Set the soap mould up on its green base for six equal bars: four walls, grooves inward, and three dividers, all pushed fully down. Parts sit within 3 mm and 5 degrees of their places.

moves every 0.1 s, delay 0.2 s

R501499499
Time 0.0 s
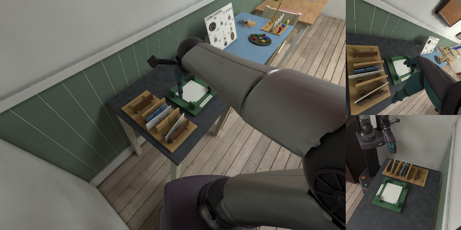C554 R507605363500600500496500600096t515488623i521606624m504606625r487607622l472604602e540527256

hold
Ri501500500r500489501l500498501
Ri502500500m501500500r500458494l502476507
Rm502500500r502437467l506446496
Rr503452448l507440467
Ri501500500l505464455
Rl501491467
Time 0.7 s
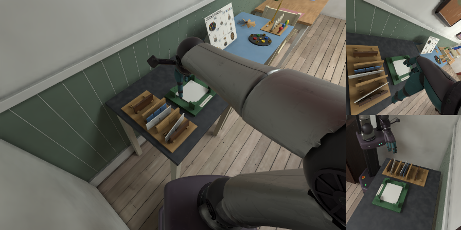C554 R507605363500600500496500600096t515488623i523605624m505606625r488560612l475574609e540527256

Rl500501486
R501500500t500501500i500499500m500499500r500500495l500501495
R499506500500498500500t500512501i500485501m500488500l500501497
R497515500500494500500t500512501i500485501
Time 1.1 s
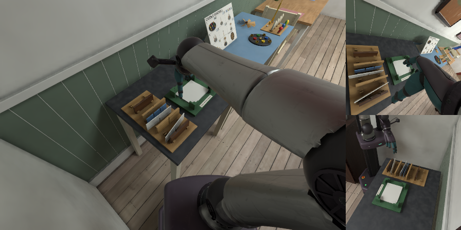C554 R507605363500600500496500600096t515488623i524605624m506606625r490540570l479538563e540527256

R494528499500488500500t500514501i500488500m500488500
R490539500500483500500t500512500i500489500m500488500
R488547500500479501500t500513500i500488500m500488500
R487550501500478501500t500513500i500488500m501488500
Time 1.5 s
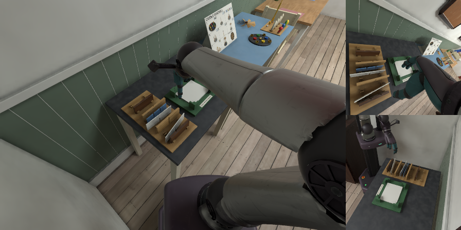C554 R505612364500600500486500599072t515503625i524589625m506592625r490540566l478539560e539527260

R488551500501478501500t500511500i500488500m501488500
R488551500501478500500t500510500i500488500m500488500
R488551500501478500500t500509500i500495500m500488500
R488551501500478500500t500509500i500495500m500495500
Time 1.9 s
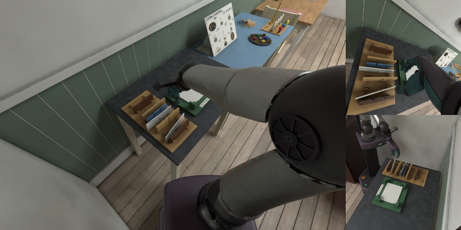C554 R500629364500600500460500592041t515518625i524572626m507575625r490540566l478539560e535528272

R488549500500478501500t500503500m500495500
R488546500500479501500t500501500i500499500m500499500
R490537500501482501500t500507498i500496499m500495499r500501499l501500499
R492528500501487501500t500502500i500499500m500499500r500501500l501500500
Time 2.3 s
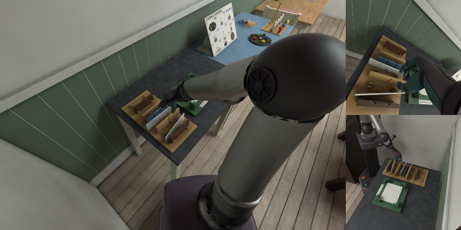C554 R496646364501600499440501580025t515527625i524566626m507567626r490540566l478539560e538531287

R495516499501492501500t500506499i500496499m500496499r500500499l500500499
R498507499t500498500i500501500m500501500r500500501l500500501
Rt500498500
hold
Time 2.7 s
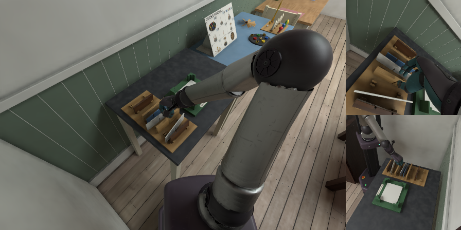C554 R493657364500600500427500568018t515530624i524564625m506564625r490540566l479539559e547537302

hold
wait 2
R502499498
hold
hold
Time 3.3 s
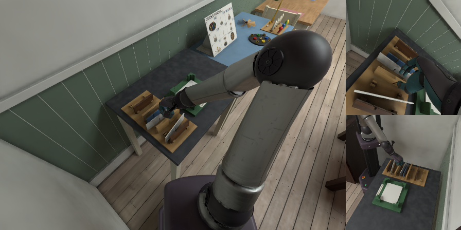C554 R493658364500600500426500567021t515529624i524565625m507565625r490540567l479539560e548538303

hold
R501500499t500498500i500502500m500502500
R501502498502499502500
R501503497504499504500i500502500m500502500
R502504496505499506500
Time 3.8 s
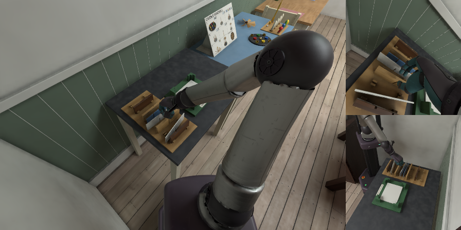C554 R493658364500600500426500567023t515528624i524566625m507566625r490540567l479539560e550538303

R502502497506500507500
R502502497506500507500
R501501497507500507500e562542512
R501503497506500507500
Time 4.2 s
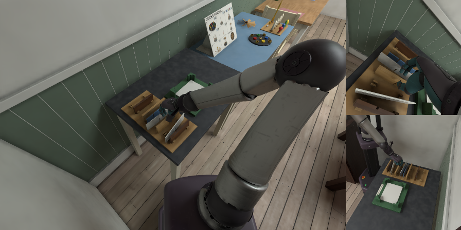C554 R493659363493600506426491566025t515527624i524567625m507567625r490540567l479539560e570548308

R501506498505500506500e549547511
R500511499504500504500e535542513
R500517499e523537514
R499519499e514530514
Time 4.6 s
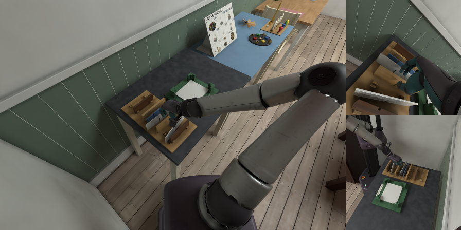C554 R493660363486598512427481566025t515527624i524567625m507567625r490540567l479539560e584559311

R500518499e510525512
R500512499e506516508
Re503508504
hold
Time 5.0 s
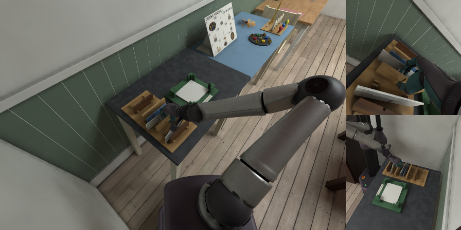C554 R493666363484598514427479565025t515527624i524567625m507567625r490540567l479539560e591571316

hold
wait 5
Rt500504500i500496500m500495500
hold
Ri500496500m500495500
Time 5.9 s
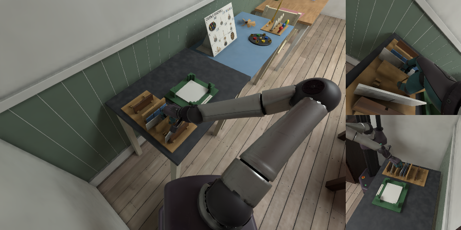C554 R493668363484598514427479565025t515527624i524567625m507567625r490540567l479539560e592573317

Rt500503500i500496500m500495500
Ri500496500m500495500
Rt500503500i500496500m500495500
Rt500503500i500495500m500495500
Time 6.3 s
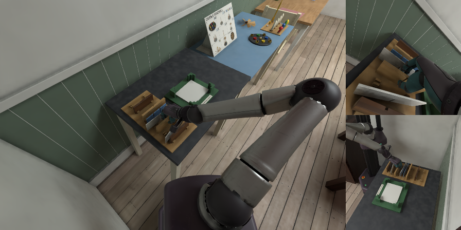C554 R493668363484598514427479565014t515532624i524561625m507560625r490540567l479539560e592573317

Rt500499500i500495500m500499500
R500496499i500495500
R500490499t500504499i499499499m499497498r500500499l500500499
R500483499499500499500t501512497i499498499m499494498r500500497l500500498
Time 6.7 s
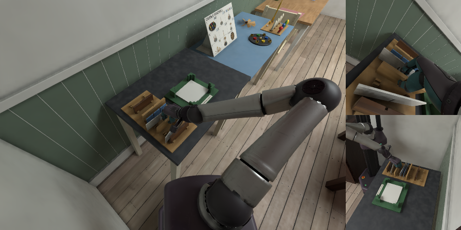C554 R493668363484598514427479565011t515531624i524556626m507557626r490540567l479539560e591572317

R499478499497500497500t502518495i499495498m499492497l501500497
R499476499495500494500t502518494i499493497m500492496r500500497
R499478499494500493500i498491497m500491496r500500497l501500497
R499478500494500493500i498492497r500500497
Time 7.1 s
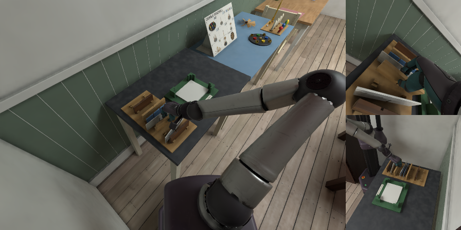C554 R492662363486598512427482566007t515534624i524557626m506556625r490540564l479539558e587564314

R499479501494500494500r500500497l500500498
R498478502494500494500t501516495r500500497l500500498
R499478501495500494500
R500481501496500495500r500501497l500501498e448481473
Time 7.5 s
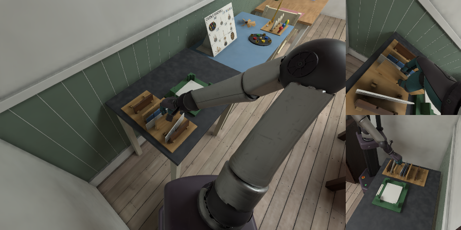C554 R493655363495600504426493566007t516534624i523556625m507556625r491540560l479539555e562541304

Re473491485
R502495500
Rt501517494r499501499l500501499
hold
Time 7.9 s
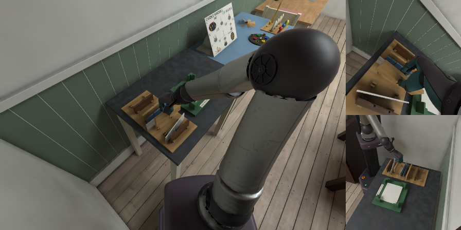C554 R492650363500600500425500567007t515534624i523556625m507555625r491541557l479540552e541533294

hold
Rr500502499l500501499
R502500501
R505499511501500500500
R510499525503499500500
R515498544504499500500
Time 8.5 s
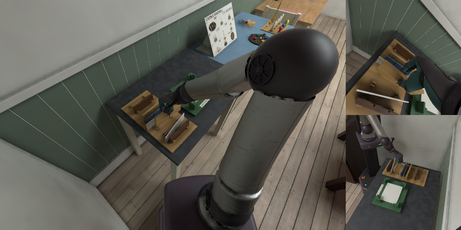C554 R493650364500600500425500567007t515534624i523556625m507555625r490543556l478542551e541533294

R520499558505498500500
R523498567505498500500
R524498569505498500500
R525497569506498499500
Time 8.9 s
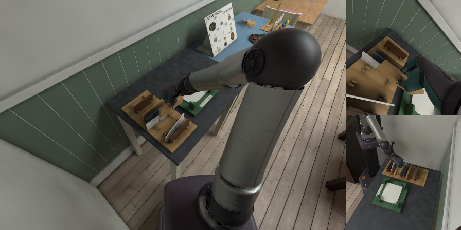C554 R498650380500600504424497565007t515534624i523556625m507555625r490543556l478542551e542536301

R524498569506498499500e502526537
R524498569506498499500e501529538
R523498568506498500500e501532537
R522498563506498500500t500517494i499493497e503534535
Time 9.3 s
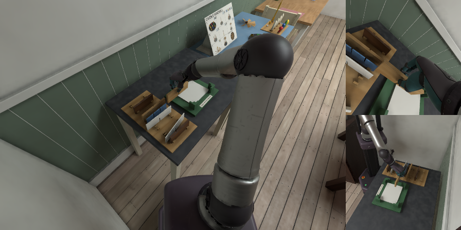C554 R506649405501599510422494563007t515534624i523556625m507555625r490543556l478542551e544545314

R520499555505498499500e503533531
R515503541504499499500e503528525
R509506526
R505506512
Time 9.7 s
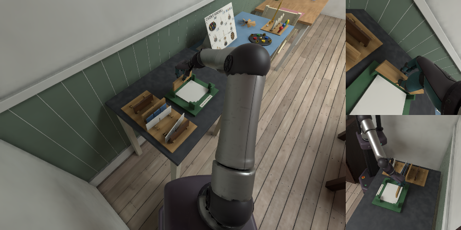C554 R513649427501599516421491560007t515534624i524556625m507556626r490543556l478542551e545556327

R502502504
hold
hold
hold
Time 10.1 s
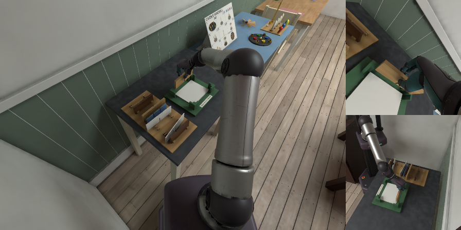C554 R515651432502598517421491560007t515534624i524556625m507556626r490543556l478542551e545562331

R500502498501501500500
R500505498502501499500
R500507498502501499500m499490495
R499506498
R499505498
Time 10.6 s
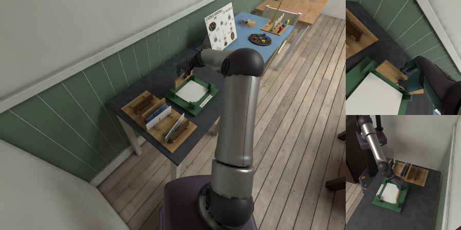C554 R515652432502598518421490561007t515534624i524556625m507556626r490543556l478542551e545562331

R498502497
hold
R499500498
R500502499
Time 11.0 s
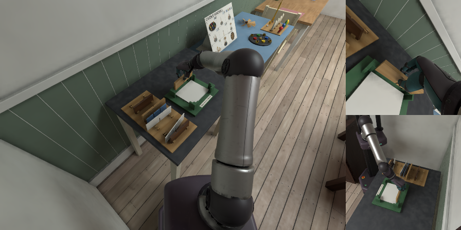C554 R514654432503598519421490561007t515534624i524556625m507556626r490543556l478542551e546562331

R501504499499500501500
R501504500498500502500
R501504500
R501502500
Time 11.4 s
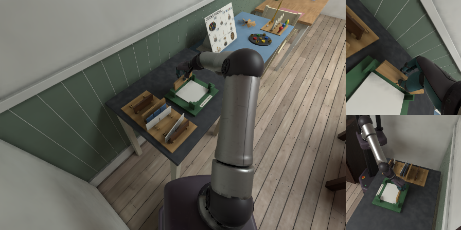C554 R514655432502598519421490561007t515534624i524556625m507555625r490543556l478542551e546562332

hold
hold
R500503501498501500500
R499508502497501500500
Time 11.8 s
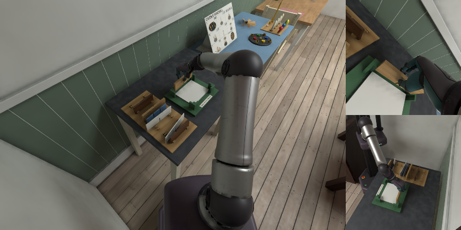C554 R514656432501598517421490561007t515534624i524556625m507555625r490543556l478542551e546564333

R499513502
R500515500
R501514499
R501513499
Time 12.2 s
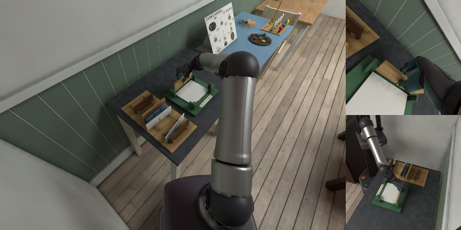C554 R514659433501599515422492562007t515534624i524556625m507555625r490543556l478542551e545566334

R500511499
R500509499
hold
R501502499i499494498
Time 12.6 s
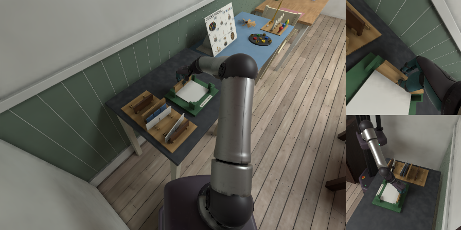C554 R514664433501599515422492562007t515534624i524556625m507555625r490543556l478542551e546569336

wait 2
Rt500508497i499497499m499495497
Rt500499500i499500500m500499500
Rt500498500i500502500m500502500
Rt500497500i500504500m500504500
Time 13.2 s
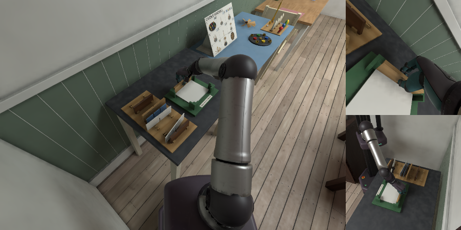C554 R514665433501599515422492562008t515533624i524556625m506556625r490543556l478542551e546569336

Rt500492500i500510500m500512500r500499502l500499501
Rt500493500m500511500r500496504l501497503
R500499499t500497500m500506500r500499505l500499504
Rr500499503l500499503
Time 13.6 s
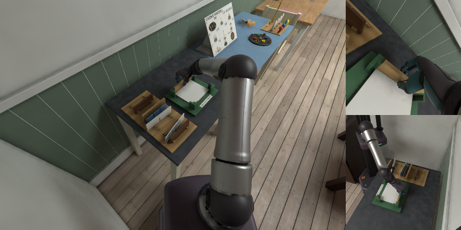C554 R514666433501599515422492562022t515527624i524564625m507564626r490542557l478541551e546569336

R500493499t500501500r500501504l501499505
R501482499
R500472499496500501500r500501503l501500504
R498467497489500502500r500500502l500500502
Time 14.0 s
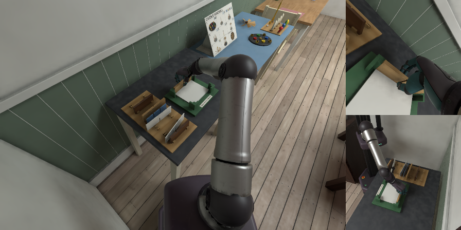C554 R514665433501599515422492562027t515526624i524567625m507568625r490541562l479539557e546569336

R488471487486501501500
R474481470489501500500r500499501
R462491455494502500500e478469477
R456496447r500499501e480466472
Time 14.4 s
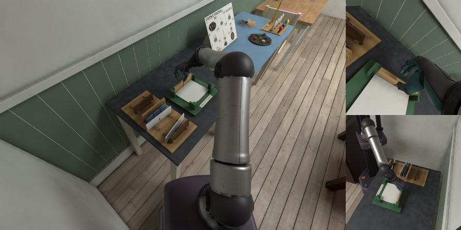C554 R511655430500600503422498563026t515526624i524567625m507567625r490541565l479539560e542566334

R454498445500502500500e481468471
R454499444500502500500e482471471
R454499444
R454500444500502500500
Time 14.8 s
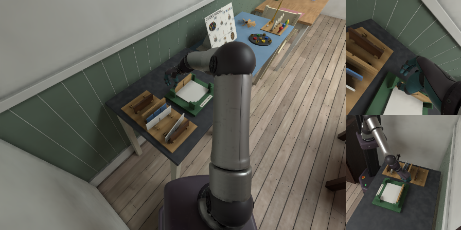C554 R496653412500600500424500565026t515526624i524567625m507567625r490540566l479539560e535555326

R456501447
R460503451500501500500
R469506461499501500500
R480511474
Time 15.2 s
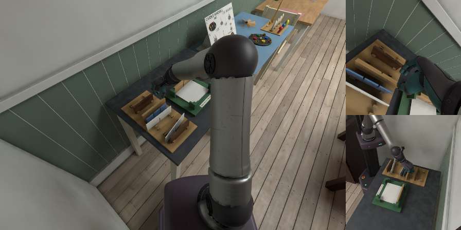C554 R480654393500600501425499567026t515526624i524567625m507567625r490540566l479539560e529546316

R490512487
R497508494
hold
hold
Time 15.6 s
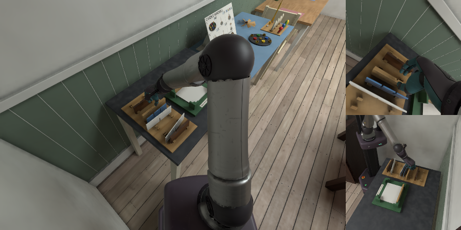C554 R473657385500600500426500567026t515526624i524567625m507567625r490540566l479539560e526544313

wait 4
R502499500
hold
hold
hold
